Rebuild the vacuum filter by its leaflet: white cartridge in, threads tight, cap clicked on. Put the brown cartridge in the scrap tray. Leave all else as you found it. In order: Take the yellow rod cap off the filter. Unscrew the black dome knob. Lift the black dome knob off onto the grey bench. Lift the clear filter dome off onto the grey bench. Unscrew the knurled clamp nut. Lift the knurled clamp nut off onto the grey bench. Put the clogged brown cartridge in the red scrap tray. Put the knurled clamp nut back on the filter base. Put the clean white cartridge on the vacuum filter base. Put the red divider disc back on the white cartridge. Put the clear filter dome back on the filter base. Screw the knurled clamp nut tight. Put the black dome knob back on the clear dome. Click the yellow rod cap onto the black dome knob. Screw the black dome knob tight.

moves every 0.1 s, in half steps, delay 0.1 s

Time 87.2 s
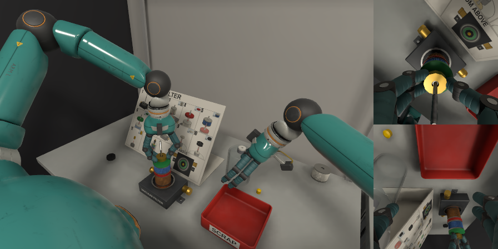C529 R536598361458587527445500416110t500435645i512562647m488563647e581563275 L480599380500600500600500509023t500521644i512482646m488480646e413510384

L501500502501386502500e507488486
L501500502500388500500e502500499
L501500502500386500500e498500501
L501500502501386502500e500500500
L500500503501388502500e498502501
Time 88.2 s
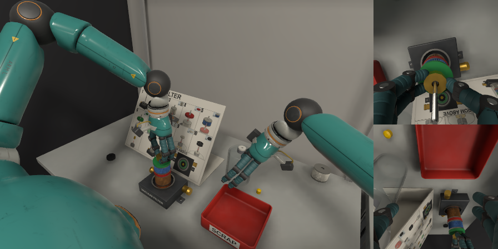C529 R536598361458587528445500417110t500435645i512562647m488563647e581563275 L480599380500600500439500580023t500521644i512482646m488480646e415505379

hold
hold
hold
L500500503501504502500t500490497i500508498m500510497e498504507
L500500503501506502500t500499500i500500501m500501500e495510512
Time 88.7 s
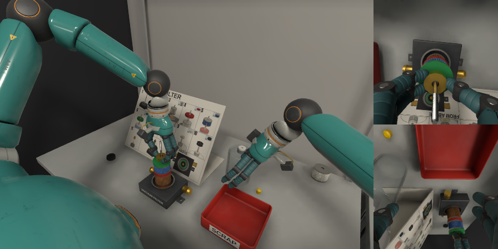C529 R536598361458587528445500417110t500435645i512562647m488563647e581563275 L480599380500600499419500559023t500521644i512482646m488480646e415504378

L500500503500516500500t500501500i500499500m500499500e490518522
L500500503500534500500t500502500i500498500m500497500e484530534
L500500503500568500500t500503500i500497499m500496500
L501502502500596500500t500505500i500494499m500494500
L501500502499610498500t500505500i500493499
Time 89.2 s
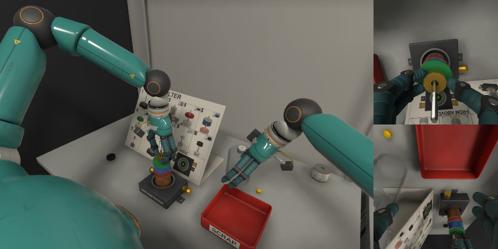C529 R536598361458587528445500417110t500435645i512562647m488563647e581563275 L480599380500600500432500573028t500524645i512479647m488478647e412510384

L500500500499612498500t500502501i500494500
L500500500499612498500t500501500i500497500
L502500499500614500500
L503500500500612500500i500501500
L503500500499612498500e497522515
